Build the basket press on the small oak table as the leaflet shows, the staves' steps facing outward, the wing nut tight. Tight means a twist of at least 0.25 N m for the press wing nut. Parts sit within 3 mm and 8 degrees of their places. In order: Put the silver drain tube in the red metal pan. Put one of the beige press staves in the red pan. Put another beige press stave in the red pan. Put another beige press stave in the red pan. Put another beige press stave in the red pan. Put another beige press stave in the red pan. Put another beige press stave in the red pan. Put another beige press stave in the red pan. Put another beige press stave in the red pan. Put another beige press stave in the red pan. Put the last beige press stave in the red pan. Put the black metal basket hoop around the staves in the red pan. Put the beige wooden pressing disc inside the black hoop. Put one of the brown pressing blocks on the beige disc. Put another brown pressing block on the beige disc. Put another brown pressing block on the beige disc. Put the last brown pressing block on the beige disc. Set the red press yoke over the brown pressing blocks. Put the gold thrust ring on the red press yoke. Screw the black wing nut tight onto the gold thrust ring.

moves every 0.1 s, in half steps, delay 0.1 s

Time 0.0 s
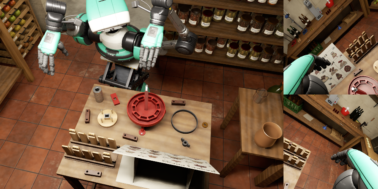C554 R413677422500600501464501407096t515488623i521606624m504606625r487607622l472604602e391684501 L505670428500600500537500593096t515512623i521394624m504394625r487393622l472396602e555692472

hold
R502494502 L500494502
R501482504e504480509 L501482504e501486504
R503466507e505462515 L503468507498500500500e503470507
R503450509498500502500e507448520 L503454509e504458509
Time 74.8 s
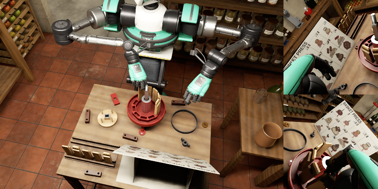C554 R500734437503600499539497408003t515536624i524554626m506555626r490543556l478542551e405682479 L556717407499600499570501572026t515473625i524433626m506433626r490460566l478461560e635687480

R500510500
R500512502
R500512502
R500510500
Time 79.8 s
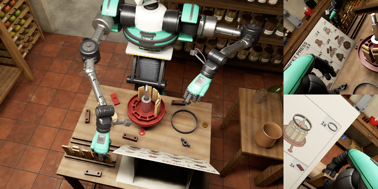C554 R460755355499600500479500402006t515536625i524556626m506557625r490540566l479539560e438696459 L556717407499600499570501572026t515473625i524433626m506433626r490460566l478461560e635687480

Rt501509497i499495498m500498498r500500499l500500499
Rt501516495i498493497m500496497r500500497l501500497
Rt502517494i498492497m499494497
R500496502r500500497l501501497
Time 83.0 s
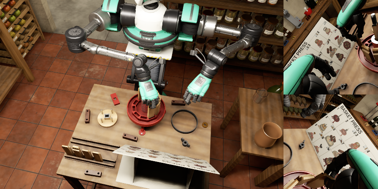C554 R512730408500600500539500408003t515538624i524555625m506556625r490543556l478542551e424681465 L556717407500600499570501572026t515473625i524433626m506433626r490460566l478461560e635687480

R503508505496504497500
R504508503498502500500
R500510502t501514495m500493496
R500510500
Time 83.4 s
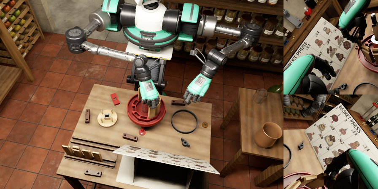C554 R513732408501600498537498407003t515538624i524555625m506556625r490543556l478542551e423682465 L556717407500600499570501572026t515473625i524433626m506433626r490460566l478461560e635687480

R500510500
R500510500
R500510500
R500510500
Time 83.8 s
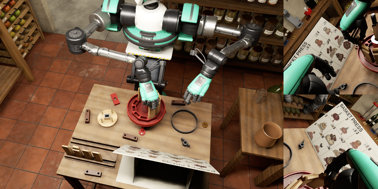C554 R513735408501600498537498407003t515538624i524555625m506556625r490543556l478542551e424684465 L556717407500600499570501572026t515473625i524433626m506433626r490460566l478461560e635687480

R500512500
R500512502
R500510502
R500510500
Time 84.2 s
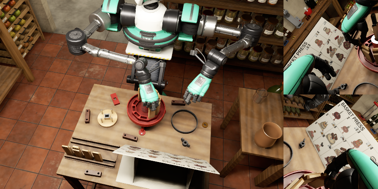C554 R513737409501600498537498407003t515538624i524555625m506556625r490543556l478542551e424685465 L556717407500600499570501572026t515473625i524433626m506433626r490460566l478461560e635687480

R500508500
hold
R500500500
hold
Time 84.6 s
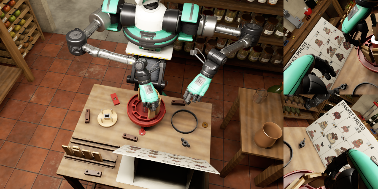C554 R513738409501600498537498407003t515538624i524555625m506556624r490543556l478542551e423685465 L556716407500600499570501572026t515473625i524433626m506433626r490460566l478461560e635687480

hold
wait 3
R500498500t501508498i499496499m500496499
Rt500501500i500499500m500499500
Rt500499500i500501500m500501500
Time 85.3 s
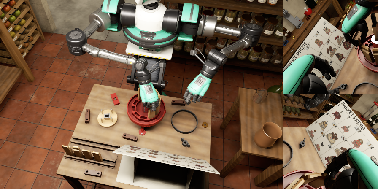C554 R513737409501600498537498407004t515537624i524556626m506557625r490543556l478542551e424685465 L556717407500600499570501572026t515473625i524433626m506433626r490460566l478461560e635687480

R500496500t500499500i500502500m500502500
R498482502t500498499i500502499m500502499
R494468499500502500500t500498500i500503500m500503500
R473470483500508500500t500493500i500508500m500508500r500499502l500499502
R446480462500514500500t500492500i500509500r500498506l501497503
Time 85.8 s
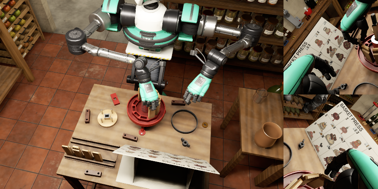C554 R513734408501600498536498407009t514535624i524558625m506559624r490543556l478542551e423684465 L556717407499600499570501572026t515473625i524433626m506433626r490460566l478461560e635687480

R421494443500518500500r500499504l500498505
R411508433502522500500t501497500m500502500r500497504l500499503e475504516
R405518428502524500500r500498504l500500502e482506511
R408520426500524500500l501500502e489508506
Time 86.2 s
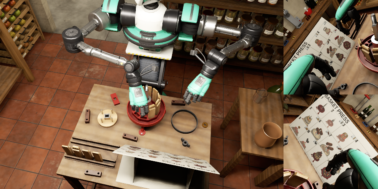C554 R498733398501600499524499403024t514527624i524567625m506566625r490541561l478539555e419684468 L556717407499600499570501572026t515473625i524433626m506433626r490460566l478461560e635687480

R408524426500524500500e493514503
R408522426500524500500r500500502l500500502e498512502
R408524426500524502500l500500502e505512497
R408524426500524502500r500501501e512512492
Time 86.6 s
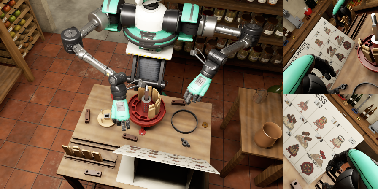C554 R479737382501600500507500400025t515527624i524567625m506567625r490539564l479539557e417686469 L556716407499600499570501572026t515473625i524433626m506433626r490460566l478461560e635687480

R410526427500524500500r500501501e519514487
R412524427500524500500
R415526432500522502500
R422526437500518502500
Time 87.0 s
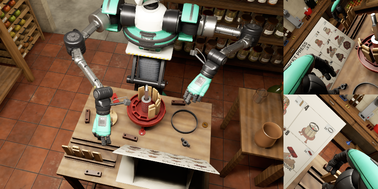C554 R460743367500600501490501400025t515527624i524567625m506567625r490540566l479539559e421689466 L556717407500600499570501572026t515473625i524433626m506433626r490460566l478461560e635687480

R443524453498514500500
R465520469498510500500
R484512487498506502500
hold
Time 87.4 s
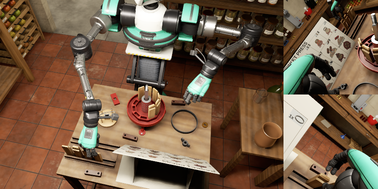C554 R447748357500600501480501402025t515527624i524567625m506567625r490540566l479539559e428693463 L556717406500600499570501572026t515473625i524433626m506433626r490460566l478461560e635687480

hold
hold
hold
R500514498t500503500i500498500m500498500
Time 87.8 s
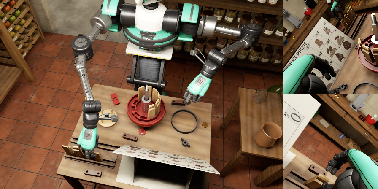C554 R447748356500600500479500402025t515527624i524567625m506567625r490540566l479539559e429693462 L556717407500600499570501572026t515473625i524433626m506433626r490460566l478461560e635687480

R503528496t500505500i500496500m500496500
R504534499t500505500i500496500
R504528499500502500500t500505500i500496500m500496500
R500516500t500504500i500496500m500496500
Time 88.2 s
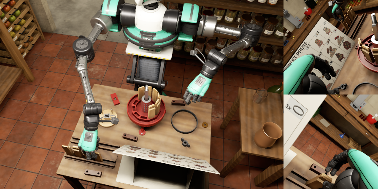C554 R447753356500600500479500402017t515531624i524564625m506563625r490540566l479539559e430695462 L556717407500600499570501572026t515473625i524433626m506433626r490460566l478461560e635687480

R500506500t500504500i500496500m500496500
Rt500504500i500495500m500496500
Rt500505500i500495500m500496500
Rt500505500i500495500m500496500
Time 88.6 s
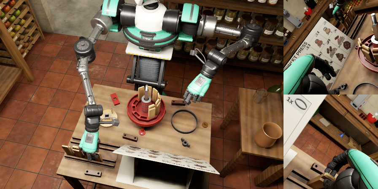C554 R447755356500600500478500403008t515536625i524559625m506559625r490540566l479539559e431696462 L556717407500600499570501572026t515473625i524433626m506433626r490460566l478461560e635687480

Rt500501500i500498500m499500500
Rt500506498i499498499m500498499r500500499
Rt501512495i499495497m500496497r500500497l500501498
Rt501516494i498493497m500493497l501500497
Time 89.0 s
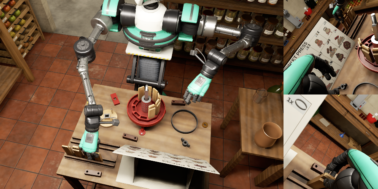C554 R447755356500600500478500403005t515536625i524557626m506557625r490540566l479539559e431696462 L556717407499600499570501572026t515473625i524433626m506433626r490460566l478461560e635687480

Rr500500497l501501497
R500496502r500500497l501501498
R500486502r500500497l500500498
R500470502502498500500r500500497l500500498
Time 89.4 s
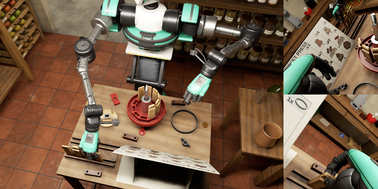C554 R447755356500600500478500403003t515538624i523556625m506557625r490540562l479540556e431696462 L556717407500600499570501572026t515473625i524433626m506433626r490460566l478461560e635687480

R500454502
R503446505500498500500r500501497l500501498e489470504
R517448530500486500500e458468519
R536454559500470500500
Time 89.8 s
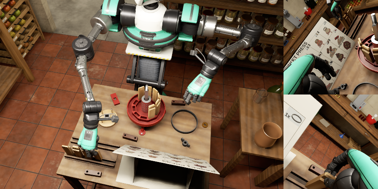C554 R447747356499600501479501402003t515538624i523556625m506557625r490540559l479540554e429692462 L556717406499600499570501572026t515473625i524433626m506433626r490460566l478461560e635687480

R548462584502460498500r499501498l500501498
R557462598502454498500
R561466603502450498500e433488553
R562466605500448498500r500502499e445488547
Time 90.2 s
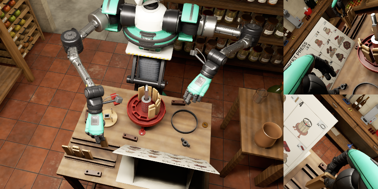C554 R456739371499600501504501400003t515538624i523556625m506557625r490542556l478542551e414688471 L556717407499600499570501572026t515473625i524433626m506433626r490460566l478461560e635687480

R565468603502448498500e456490543
R565472603502448498500e465496536
R563474603502448498500e470498533
R562478605502448498500e474498530
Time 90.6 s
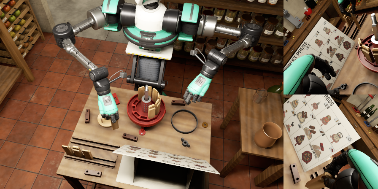C554 R469732393499600500540501408003t515538624i523556625m506557625r490543556l478542551e404686480 L556716407499600499570501572026t515473625i524433626m506433626r490460566l478461560e635686480

R564482607502446500500
R564486605502446500500
R563500603502452498500
R558504594502458498500
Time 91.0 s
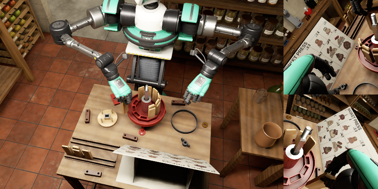C554 R482728415499600500570501429003t515538624i523556625m506557625r490543556l478542551e400686485 L556717407499600499570501572026t515473625i524433626m506433626r490460566l478461560e635686480

R544508571502466498500
R527510543502476498500e500502500
R513508521502488498500
hold
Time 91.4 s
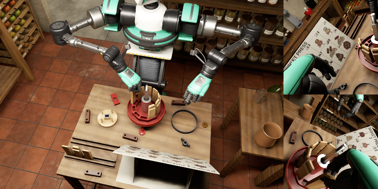C554 R491729430500600501586501448003t515538624i523556625m506557625r490543556l478542551e399688486 L556717407499600499570501572026t515473625i524433626m506433626r490460566l478461560e635687480

R502500500
hold
hold
R502502502498500500500
R506506503496502497500
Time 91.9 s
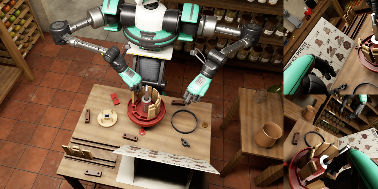C554 R492730430500600501586501450003t515538624i523556625m506557625r490543556l478542551e399688486 L556717407500600499570501572026t515473625i524433626m506433626r490460566l478461560e635687480

R505508505496502497500
R505508505496502497500
R504508503496502497500
R502510500t502514495m499493496
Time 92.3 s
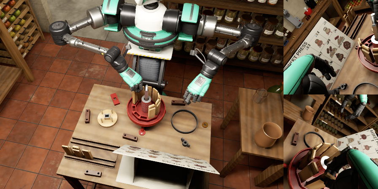C554 R493731431502600499586498449003t515538624i523556625m506557625r490543556l478542551e398689487 L556717407500600499570501572026t515473625i524433626m506433626r490460566l478461560e635687480

R500512500
R500512500
R500510500
R500510500
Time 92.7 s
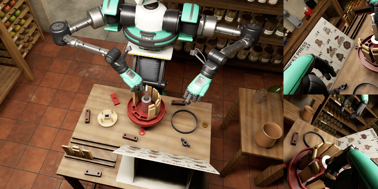C554 R493734431502600498585497448003t515538624i523556625m506556624r490543556l478542551e398690487 L556717407500600499570501572026t515473625i524433626m506433626r490460566l478461560e635687480

R500512502
R500512502
R500510500
R500510500
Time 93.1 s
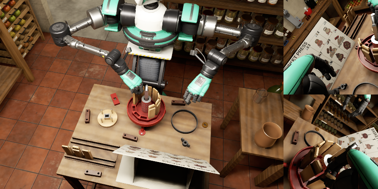C554 R493736431502600498585497448003t515538624i523556625m506556624r490543556l478542551e398691487 L556717407500600499570501572026t515473625i524433626m506433626r490460566l478461560e635687480

R500512500
R500512500
R500500500
hold
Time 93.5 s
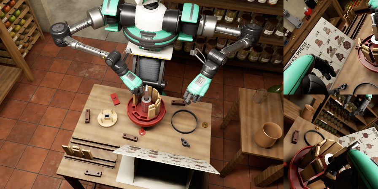C554 R493738431502600498585497448003t515538624i523556625m506556624r490543556l478542551e398692487 L556716407500600499570501572026t515473625i524433626m506433626r490460566l478461560e635687480

R500498500
hold
hold
hold
Rt501513496m500494498
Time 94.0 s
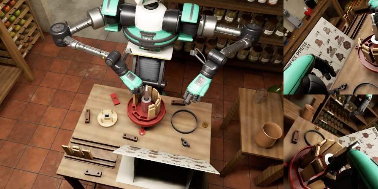C554 R493738431502600498586497448003t515538624i523556625m506556624r490543556l478542551e398692487 L556717407500600499570501572026t515473625i524433626m506433626r490460566l478461560e635687480

R500498500t500506498i500497499m500497499
Rt500499500i500501500m500500499
R500494500m500501500
R500482502t500499500i500502500m500502500
R494468497500502500500t500498500i500502500m500502500
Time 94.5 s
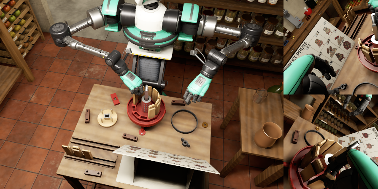C554 R493737431502600498585497448006t515536625i523558625m506557624r490543556l478542551e398692487 L556717407500600499570501572026t515473625i524433626m506433626r490460566l478461560e635687480

R475464479500512500500t500496500i500504500m500504500
R453468455500524500500t500491500i500508500m500509500r500498504l500498504
R433482435502532500500m500507501l500499503
R419494420502538500500r500498507l501498506
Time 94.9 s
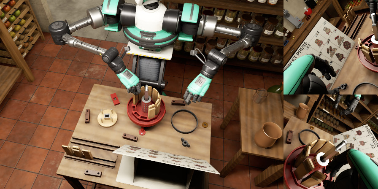C554 R488731427502600498581497441015t515532625i523562625m506562624r490543556l478541552e397689489 L556717407499600499570501572026t515473625i524433626m506433626r490460566l478461560e635687480

R414508415502542502500r500500504l500500503e495496507
R414518415500544502500r500500504l500500503e497496504
R416522416500544502500r500500502l500500502e503500496
R415522418500546502500r500500502e506504491
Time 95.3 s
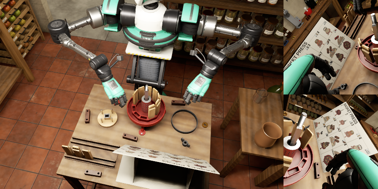C554 R471732410501600499561499420024t515527624i523566625m506567625r490541563l478540557e396689490 L556717407500600499570501572026t515473625i524433626m506433626r490460566l478461560e635687480

R413522417500546502500r500500502e508504487
R411524417500544500500l501500501e514504480
R413522417500544500500r500499501
R415524418500546502500
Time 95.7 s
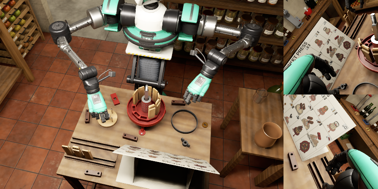C554 R453737392500600500532500405025t515527624i523567625m506567625r490541565l478540559e398690487 L556716407500600499570501572026t515473625i524433626m506433626r490460566l478461560e635686480

R415526418500546502500l500499501
R415528418500544502500
R419528420500540502500
R428528428500536502500
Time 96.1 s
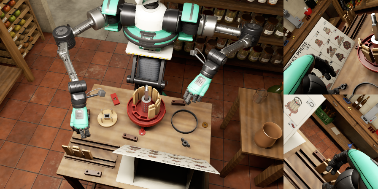C554 R435742375500600501500501400025t515527624i523567625m506567625r490540566l479539560e405691479 L556717407500600499570501572026t515473625i524433626m506433626r490460566l478461560e635686480

R447524448498528502500
R468520466498520502500
R485510483
hold
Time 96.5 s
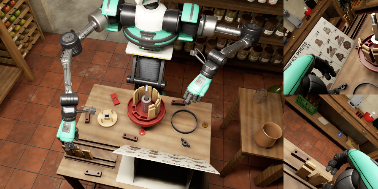C554 R423747364500600502480502402025t515527624i523567625m506567625r490540566l479539560e414694471 L556717406500600499570501572026t515473625i524433626m506433626r490460566l478461560e635686480

hold
hold
R502514498t500503500i500498500m500497500e503500496
R502528498500502500500t500506500i500495500m500495500e505506495
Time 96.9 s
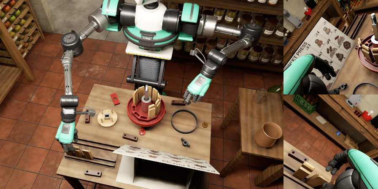C554 R423748363499600501479501402025t515527624i523567625m506567625r490540566l479539560e414694471 L556717407500600499570501572026t515473625i524433626m506433626r490460566l478461560e635686480

R502534498m500495500e505510497
R502530498498502500500t500505500i500495500m500495500
R502518498t500505500i500495500m500495500
Rt500505500i500495500m500495500
